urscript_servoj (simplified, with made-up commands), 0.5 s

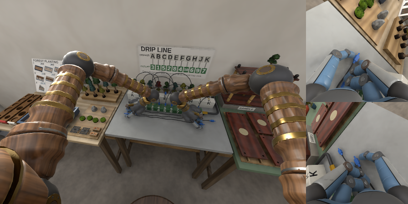R joints 15 100 -130 92 88 -94 -16, 670 -240 20, -3 -71 -70, 1 70 -71, 0, tips 0 33 124, 22 0 178, 0 -27 67, -23 0 179. L joints 22 101 -130 95 83 -92 -20, 683 303 22, 0 70 -71, 2 71 70, 0, tips 0 -33 125, 23 0 179, 0 27 67, -22 0 179. Torso joints 230. Base. Camera 120 14 700, 72 12 -68, 16 -99 0
right: servoj([0.2656, 1.7439, -2.2656, 1.5983, 1.5385, -1.6439, -0.2707])
right: rq_move(255)
right: set_thumb([0.000, 0.033, 0.124])
right: set_index([0.022, 0.000, 0.178])
right: set_middle([0.000, -0.027, 0.067])
right: set_ring([-0.023, 0.000, 0.179])
left: servoj([0.3814, 1.7625, -2.2706, 1.6503, 1.4451, -1.5985, -0.3444])
left: rq_move(255)
left: set_thumb([0.000, -0.033, 0.125])
left: set_index([0.023, 0.000, 0.179])
left: set_middle([0.000, 0.027, 0.067])
left: set_ring([-0.022, 0.000, 0.179])
set_torso([0.230])
set_base([0.000, 0.000, 0.0000])

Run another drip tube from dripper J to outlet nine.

right: servoj([0.2616, 1.7343, -2.2682, 1.5858, 1.5333, -1.6419, -0.2744])
right: set_thumb([0.000, 0.035, 0.121])
right: set_index([0.023, 0.000, 0.179])
right: set_middle([0.001, 0.008, 0.026])
right: set_ring([-0.022, 0.001, 0.179])
left: servoj([0.3793, 1.7508, -2.2750, 1.6434, 1.4365, -1.5944, -0.3422])
left: set_thumb([0.000, -0.035, 0.121])
left: set_index([0.022, 0.000, 0.179])
left: set_middle([0.001, -0.008, 0.026])
left: set_ring([-0.022, -0.001, 0.179])
set_base([0.000, 0.000, 0.0003])
